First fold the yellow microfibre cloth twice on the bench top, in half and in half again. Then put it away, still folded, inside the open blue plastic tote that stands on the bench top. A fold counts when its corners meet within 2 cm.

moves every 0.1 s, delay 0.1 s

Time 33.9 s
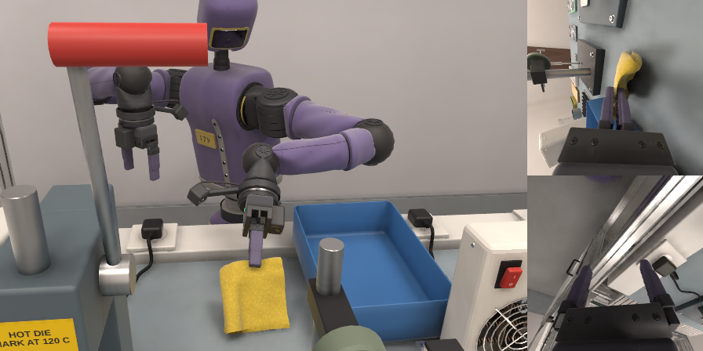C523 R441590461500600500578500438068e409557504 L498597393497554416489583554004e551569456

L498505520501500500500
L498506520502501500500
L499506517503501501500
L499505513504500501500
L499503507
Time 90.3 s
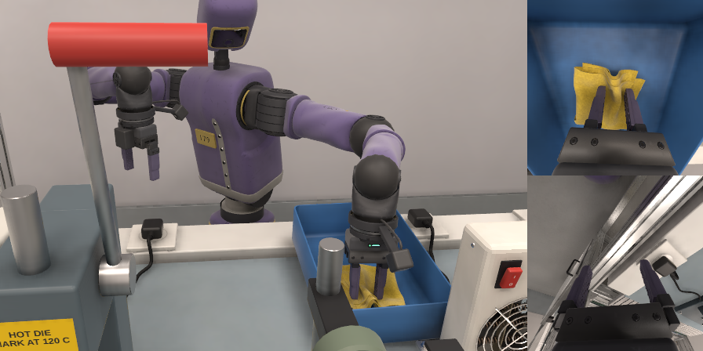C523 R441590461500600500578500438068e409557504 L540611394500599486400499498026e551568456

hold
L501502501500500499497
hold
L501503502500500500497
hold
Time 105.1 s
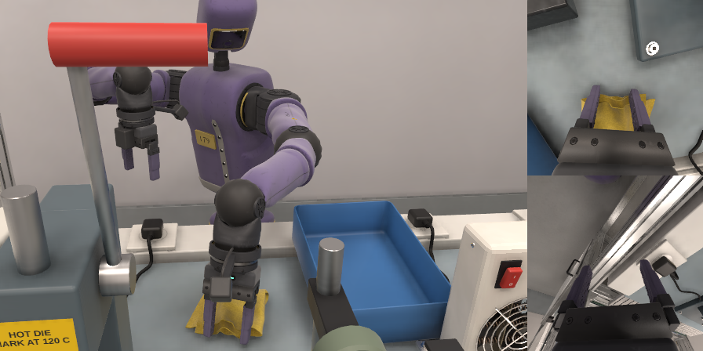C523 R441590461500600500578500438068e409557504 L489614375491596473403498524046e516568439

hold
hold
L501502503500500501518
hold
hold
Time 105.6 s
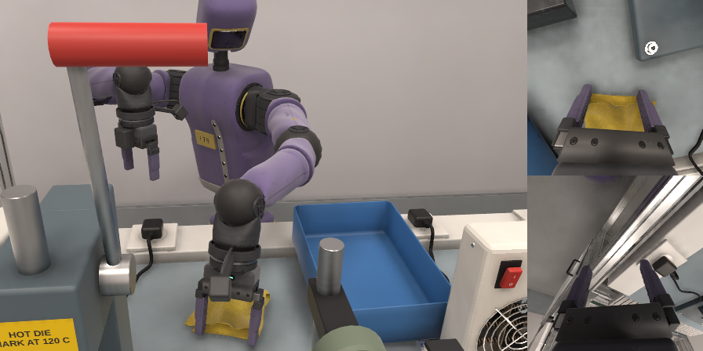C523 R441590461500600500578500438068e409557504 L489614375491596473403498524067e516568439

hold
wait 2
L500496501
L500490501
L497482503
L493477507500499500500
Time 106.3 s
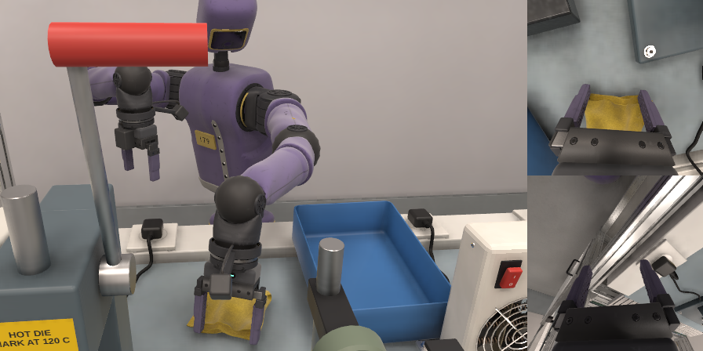C523 R441590460500600500578500438068e409557504 L488610374491596473403497524068e515567439

L487483513500498499500
L483492517500497499500
L485498516500496499500
L489499514500496499500
L495499509500497499500
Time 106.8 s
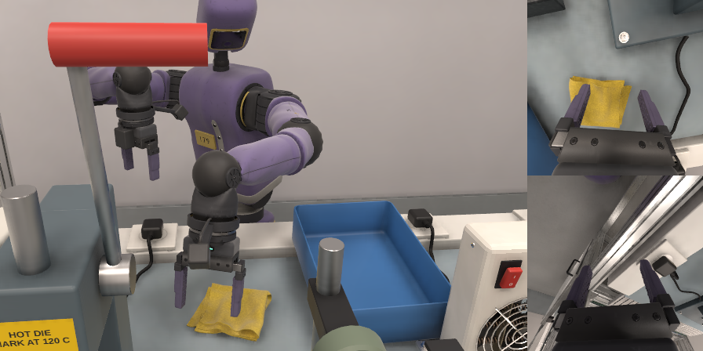C523 R441590461500600500578500438068e409557504 L481606380495596473402499518068e516564440

hold
hold
L494503503500501496460
L488507503501502492460
L487510503501501492460
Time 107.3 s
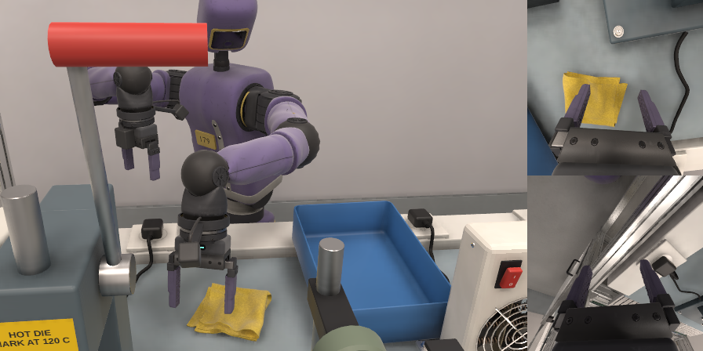C523 R441590461500600500578500438068e409557504 L478607381501596473402506518058e511565439

L491511503501501495463
L496511503
L498511503
L499509503
L500506503
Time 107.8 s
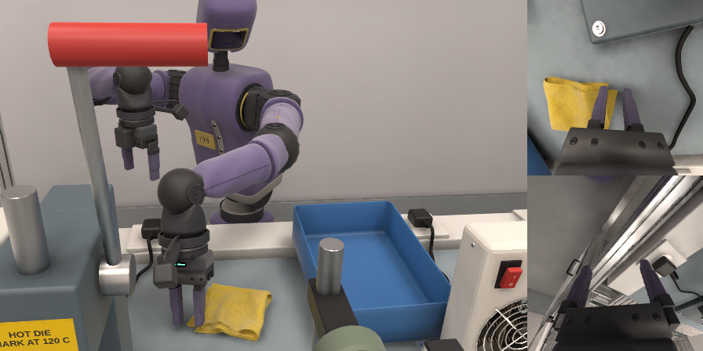C523 R441590461500600500578500438068e409557504 L475614381505597474402510519021e506567439

hold
hold
hold
L501502503500500500479
hold
hold
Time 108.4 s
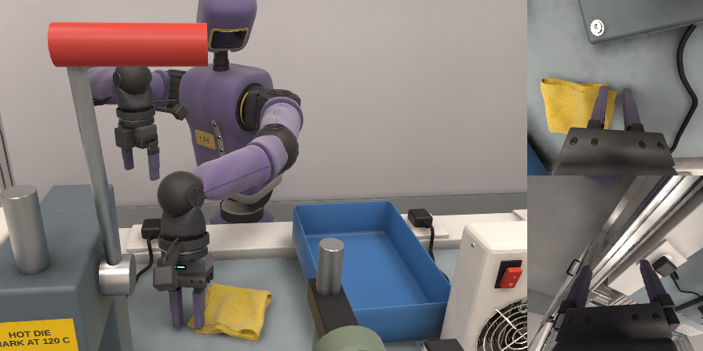C523 R441590461500600500578500438068e409557504 L475614381505596474402510519011e506567439

L500502503
hold
hold
L500502503500500503500
L500502503502501509500
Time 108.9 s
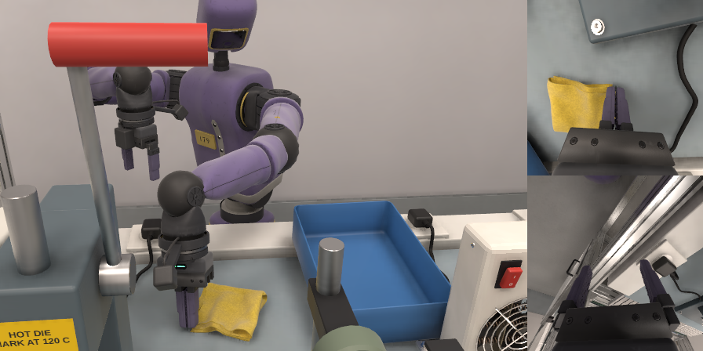C523 R441590461500600500578500438068e409557504 L475614381503597474402509519001e507567439

L501501502503502514500
L501500502503502515500
L501500502503502515500
L501500502503502515500
L501500502502501512500
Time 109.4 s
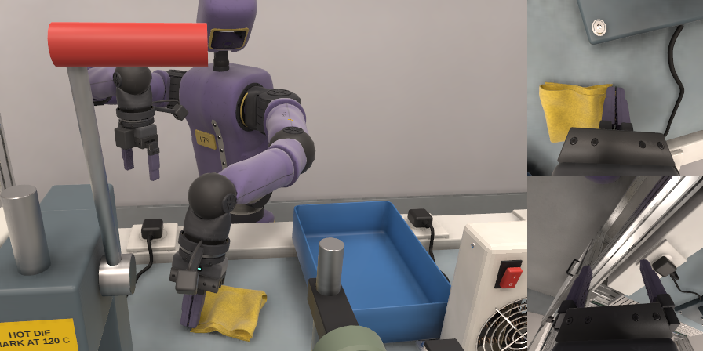C523 R441590461500600500578500438068e409557504 L475613381477595480404482522001e514569439

hold
hold
hold
L501501503500500500513
hold
hold
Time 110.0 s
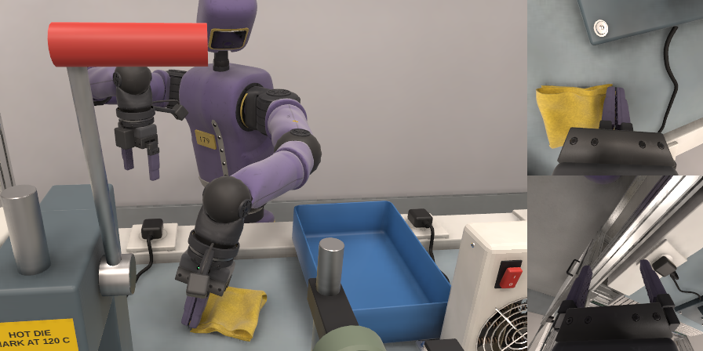C523 R441590461500600500578500438068e409557504 L475613381472594481405477522012e516569439

hold
L502499503
L503492503
L505486504500500497500
L508481508500498490500
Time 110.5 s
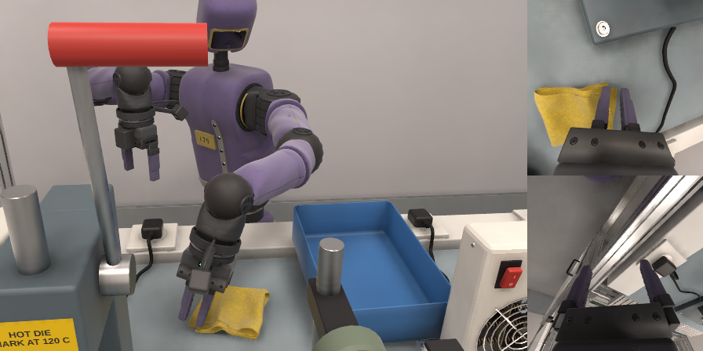C523 R441590460500600500578500438068e409557504 L477610381474595481405479522014e517568440

L513483512501497486500
L518489516502497486500
L520494516502497489500
L517497515502498493500
L511499511502499496500
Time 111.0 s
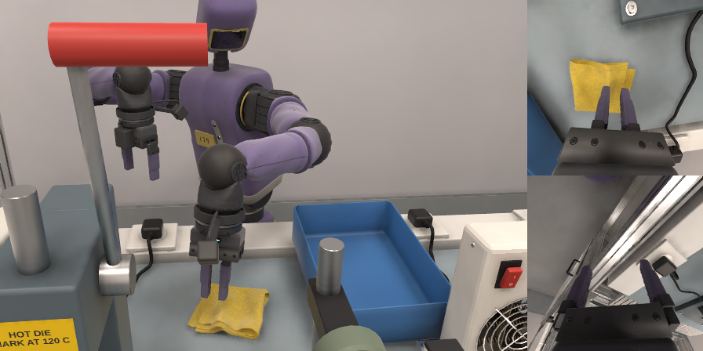C523 R441590461500600500578500438068e409557504 L485605387496598483401499517014e521564441

hold
hold
hold
hold
L492502502501501498526
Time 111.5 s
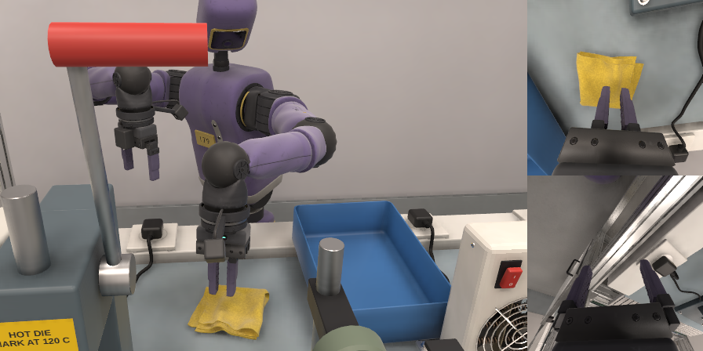C523 R441590461500600500578500438068e409557504 L486605388497599484401500517014e522564441

L484506501501501496500
L483510501501501496500
L487513502501501497500
L492513502
L496512502
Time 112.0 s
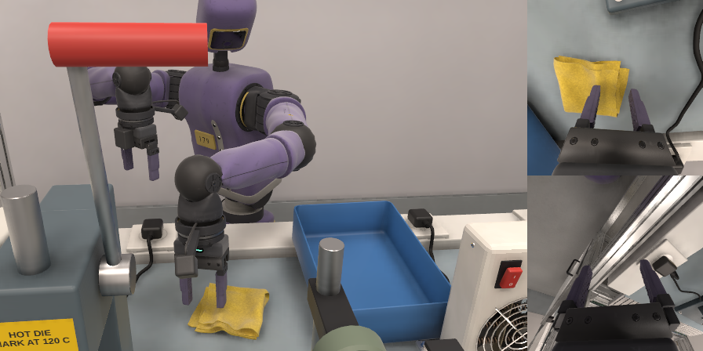C523 R441590460500600500578500438068e409557504 L479611387503599486402505519040e512566439

L499510502
L500507502
L500503503
hold
hold
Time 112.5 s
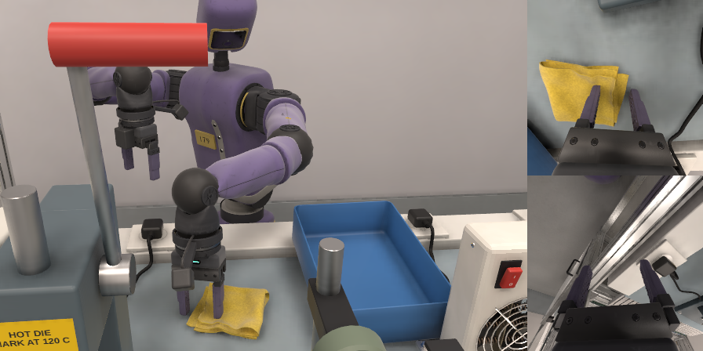C523 R441590461500600500578500438068e409557504 L479614387503599486402505519040e512568439

L500501502500500500493
hold
hold
hold
L500501503500500500497
hold
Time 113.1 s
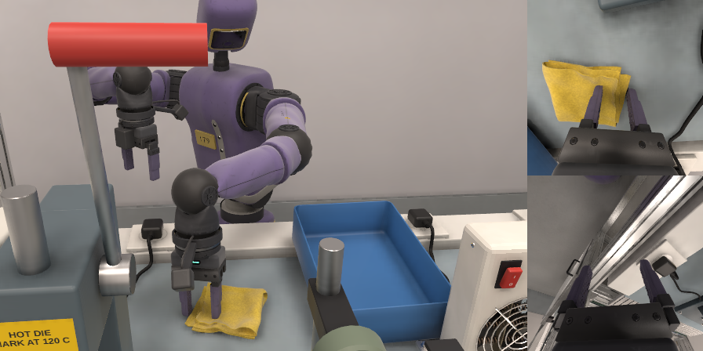C523 R441590461500600500578500438068e409557504 L479614387503599486402506518031e512568439

L500501503500500502500
L500499503501500506500
L500498503502501511500
L500498503502501515500
L501497503502501516503
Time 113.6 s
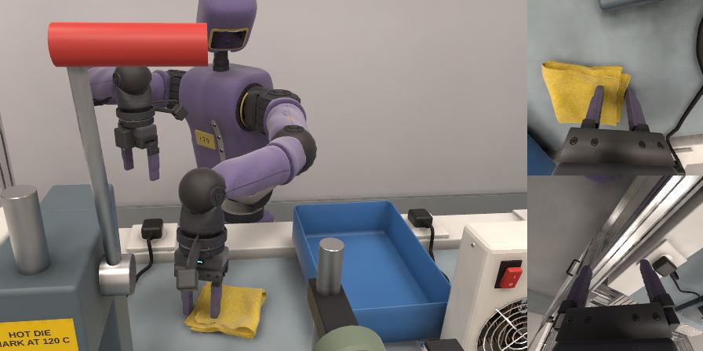C523 R441590461500600500578500438068e409557504 L479614387492599488402494519031e517568440

L501497502503501515500
L501498502503501513500
L501499502501501509500
hold
L500501502500500501500
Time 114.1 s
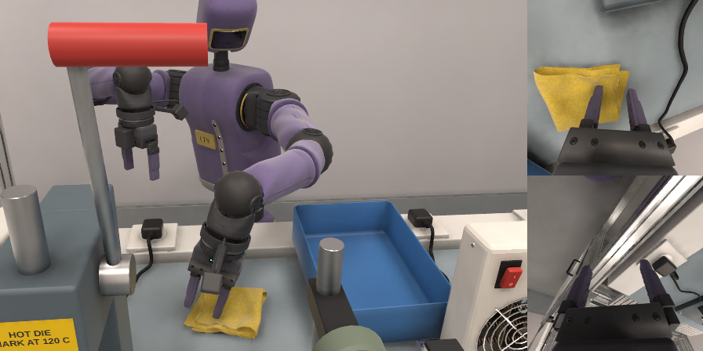C523 R441590461500600500578500438068e409557504 L479612387471595492406473520033e521570440

hold
hold
hold
L500501503500500500508
hold
L500501502
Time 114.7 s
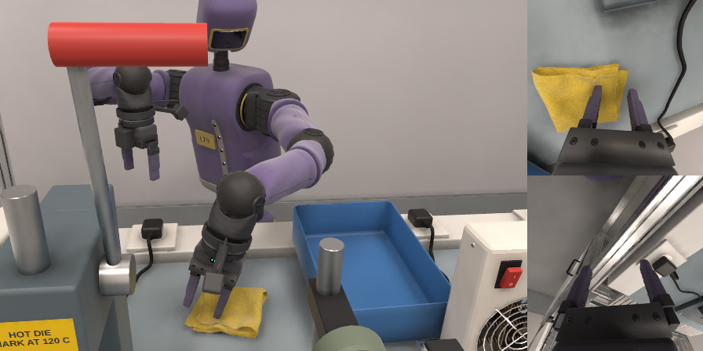C523 R441590461500600500578500438068e409557504 L479612387471595492406473520041e521570440

hold
L500502502499500497500
L500503502498500492500e489495498
L499504502498499488500
L499505502497499485500
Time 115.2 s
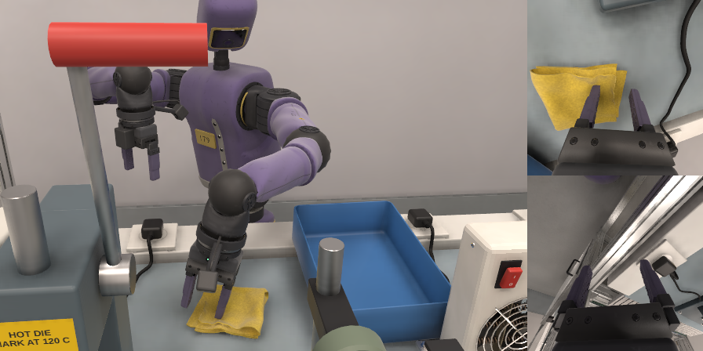C523 R441590461500600500578500438068e409556504 L479613387481598490403484520041e518568440

L499505503497499485500
L500504502497499486500
L500503502498499490500
L500502503499500495500
hold
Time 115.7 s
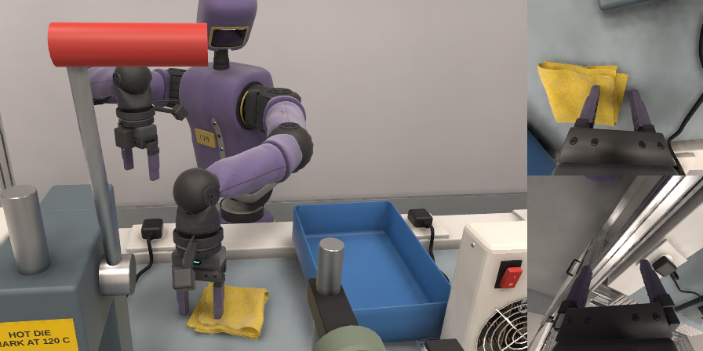C523 R441590461500600500578500438068e409557504 L479614387503599486402505519042e512567439

hold
L500501503500500500497
hold
hold
L501501503500500500497
hold
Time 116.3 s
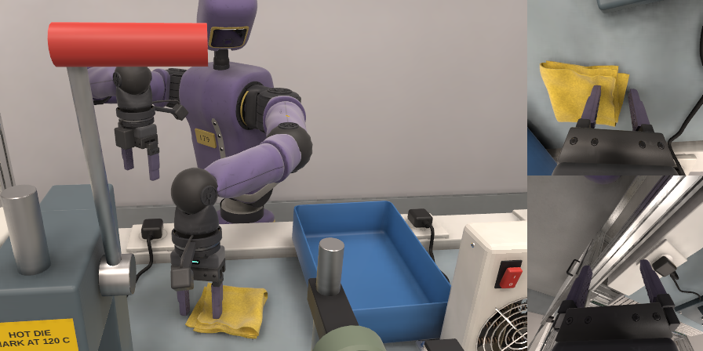C523 R441590461500600500578500438068e409557504 L479614387503599486402506519036e512567439

L500501502500500501497
hold
L500501503500500500497
hold
L500501503500500500497
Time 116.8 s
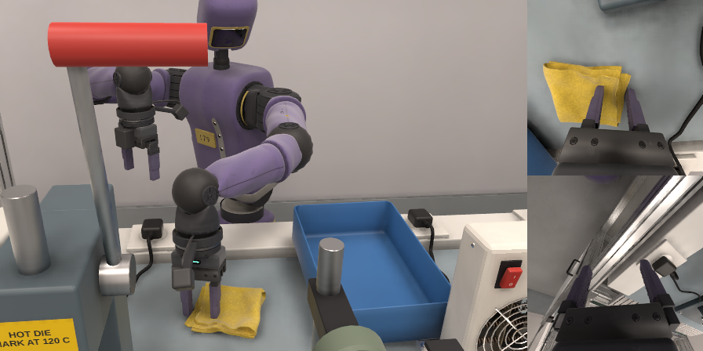C523 R441590461500600500578500438068e409557504 L479614387503599485402506518030e512567439

hold
L500501503500500501497
hold
hold
L500501502500500500500
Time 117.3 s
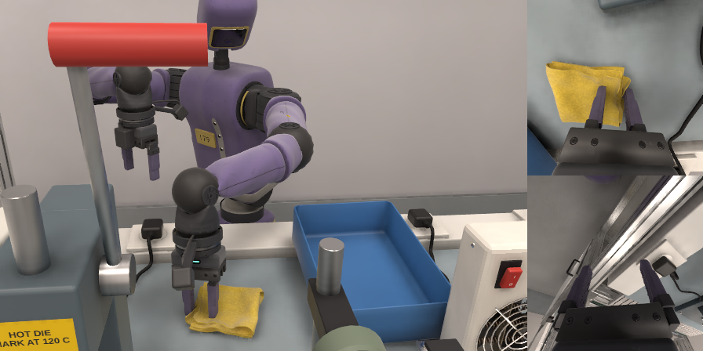C523 R441590461500600500578500438068e409557504 L479614387502599485402505519025e512567439

hold
hold
L500501503500500500497
L500501503500500500508
L500501503500500501508
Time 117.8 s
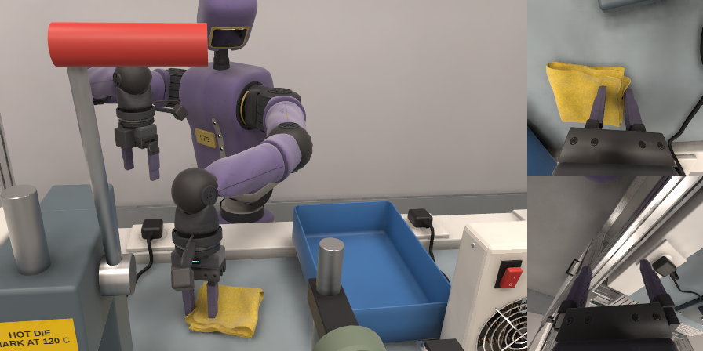C523 R441590461500600500578500438068e409557504 L479614387503599485402506518023e512567439

L500501503500500501508
hold
L500501502500500500508
hold
L500501503500500500497
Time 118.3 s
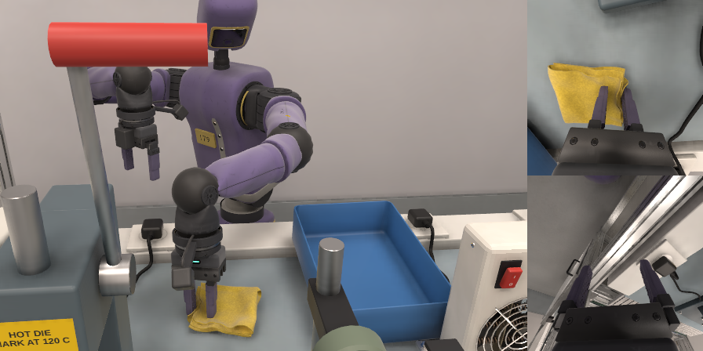C523 R441590461500600500578500438068e409557504 L479614387503599485402505518020e512567439

hold
L500501503500500500497
hold
L500501502500500501497
hold
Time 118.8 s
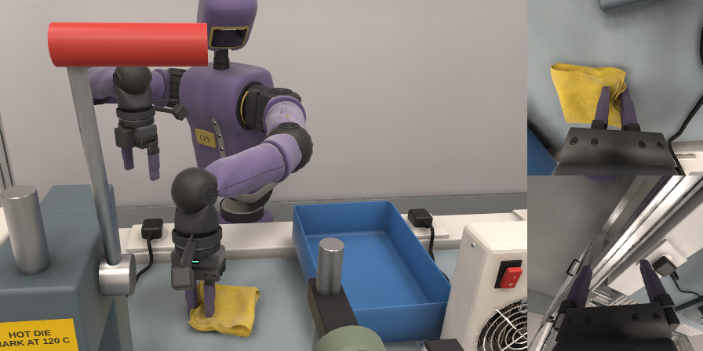C523 R441590461500600500578500438068e409557504 L479614387503599485402505518012e512567439

L500501503500500500497
hold
L500502503500500500497
hold
hold
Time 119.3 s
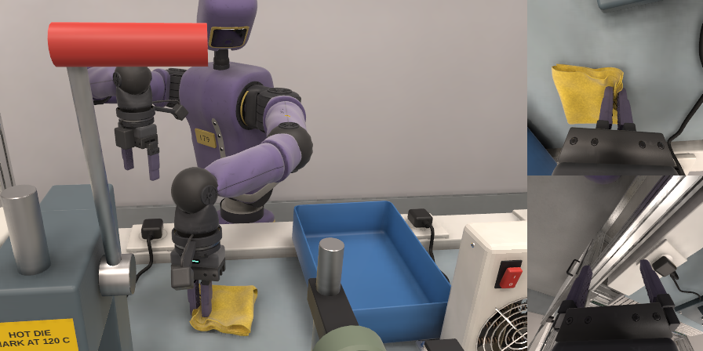C523 R441590461500600500578500438068e409557504 L479614387503599485402505518006e512567439

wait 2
L501500502
L502491502
L504480503
L508469505499498501497
L512463505498495501500
L515462506498493501500
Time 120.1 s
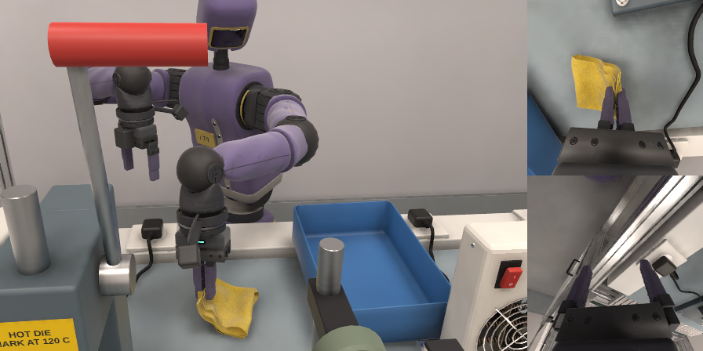C523 R441590461500600500578500438068e409556504 L482602388502599484401505515004e516562440

L517463506498492502500
L517466506498492502500
L516469506498493501508
L514473505498494501500
L512478505499494501500
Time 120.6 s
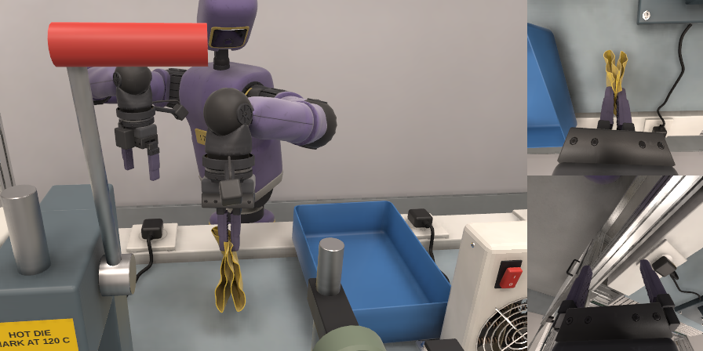C523 R441590461500600500578500438068e409556504 L491585389501598480400501501004e522556442

L510483505499496501500
L507487504499497501500
L504493503
hold
hold
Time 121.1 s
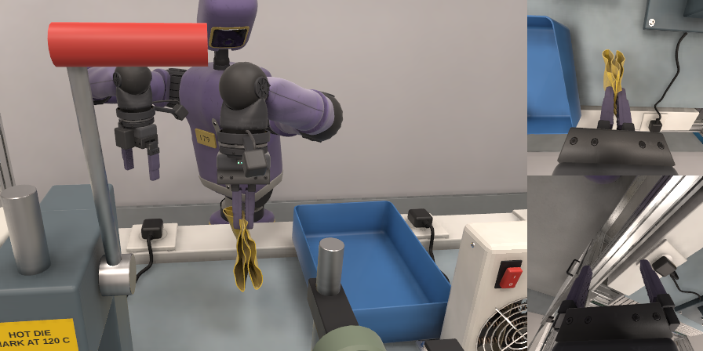C523 R441590461500600500578500438068e409557504 L494579390501598480400500496004e524554443

hold
hold
hold
hold
hold
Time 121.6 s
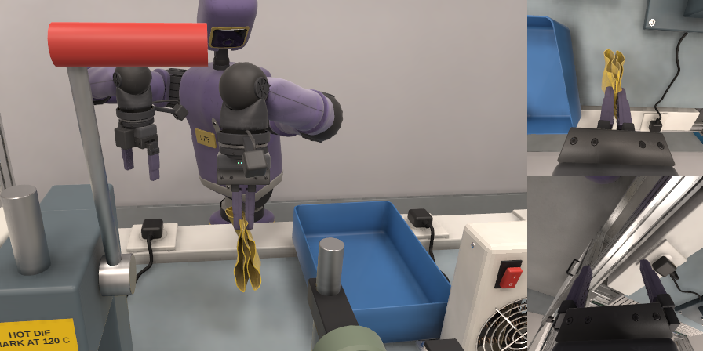C523 R441590461500600500578500438068e409556504 L494579390501598480400500496004e524554443

hold
hold
hold
hold
hold
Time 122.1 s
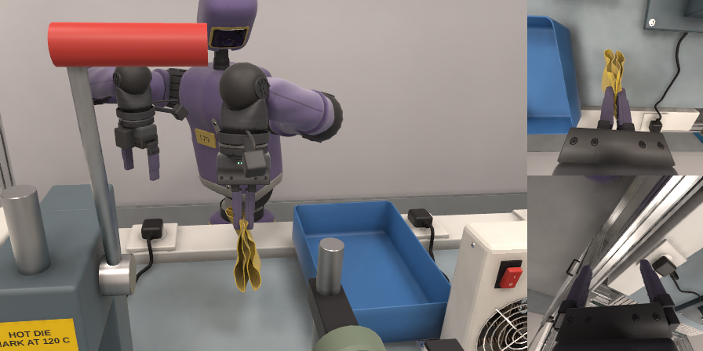C523 R441590461500600500578500438068e409556504 L494579390501598480400500496004e524554443

L508490504499499500500
L518481506498498500500
L527477508498497500500
L533477509498496499500
L537480510497495499500
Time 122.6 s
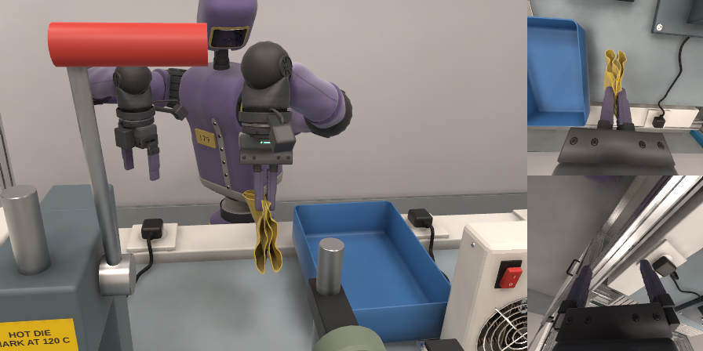C523 R441590461500600500578500438068e409557504 L505570392502597477400500492004e530552445

L539484511497495498500
L542489511498496497500
L543494511499497495500
L543500510500497494500
L543506509501498494500
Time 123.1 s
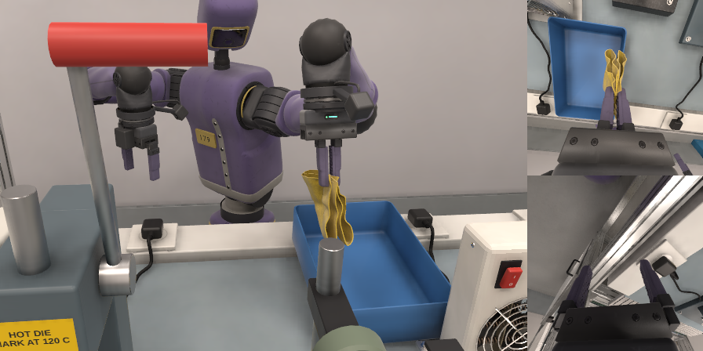C523 R441590461500600500578500438068e409557504 L528566397509596474401505485004e542553451

L542512508502499494500
L540517508503499493500
L537523507504499492500
L532528506504499492500
L523533505504499492500
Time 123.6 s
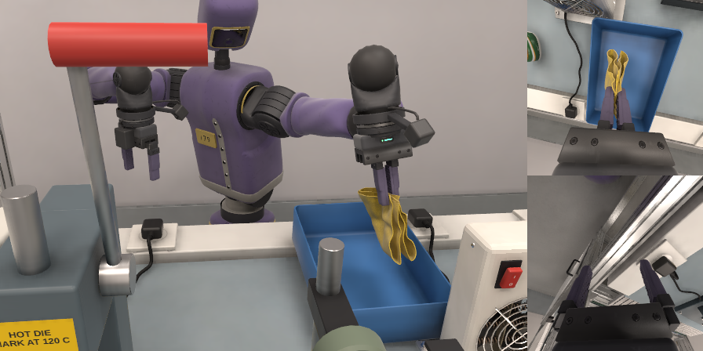C523 R441590461500600500578500438068e409557504 L549577399521596479403518484004e550561456

L512536504504498492500
L497536502505499494500
L484534500504499497500
L477530499503500501500
L475526499502500505500
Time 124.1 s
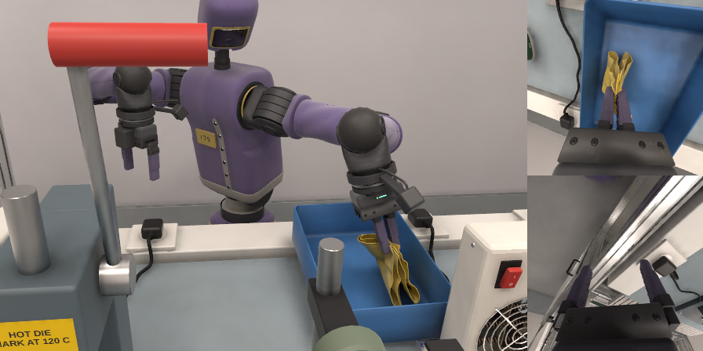C523 R441590460500600500578500438068e408557504 L546596399530595487405528484004e551566456

L477522499500500508500
L479520500499501511500
L482517500500501513500
L486514500500501513500
L489511500499501512500
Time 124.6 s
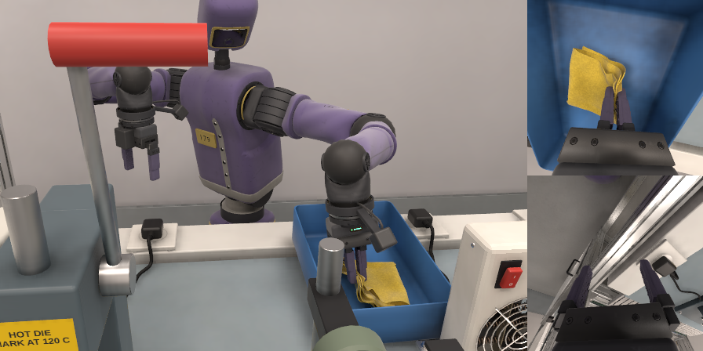C523 R441590461500600500578500438068e409557504 L536608398512599488402510486004e551567456

L492508501498500510500
L496504502498500506500
hold
L500499501500500501500
L500499501
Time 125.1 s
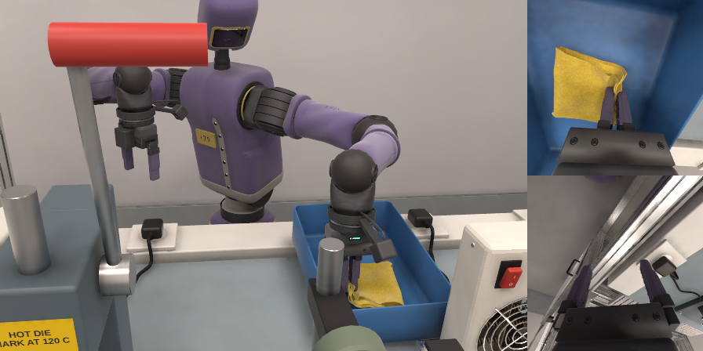C523 R441590461500600500578500438068e409557504 L534610398502599487401500486004e552568457

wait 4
L499499501
hold
hold
hold
L500499502500500500534
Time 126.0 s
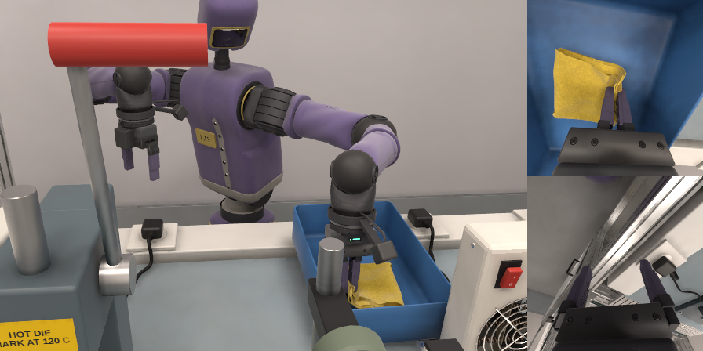C523 R441590461500600500578500438068e409557504 L534610397502599487401500486004e552568457

hold
hold
hold
hold
hold
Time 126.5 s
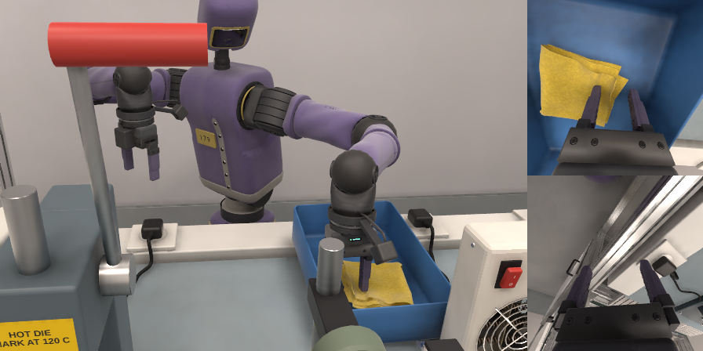C523 R441590461500600500578500438068e409557504 L534610397502599487401500486038e552568457

L500495502
L500490502
L500484502
L501481503499500500500
L503482504498500499500
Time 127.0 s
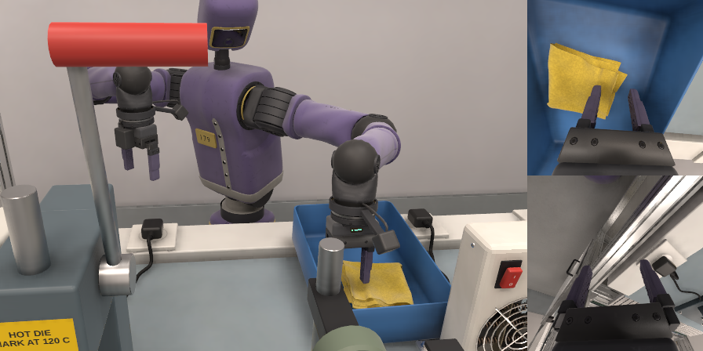C523 R441590461500600500578500438068e409557504 L534604398502599486401500486038e552567457

L505485504497500499500
L504490504
L502495503499500500500
hold
hold
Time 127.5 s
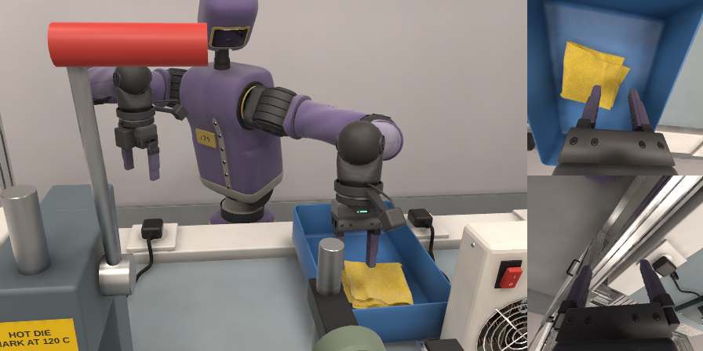C523 R441590461500600500578500438068e409557504 L536600398502599483401500486038e553567458

L499499502502493500507
L499499502504486501500
L499500502505483501500
L499500502505483501500
L499500502504483501500
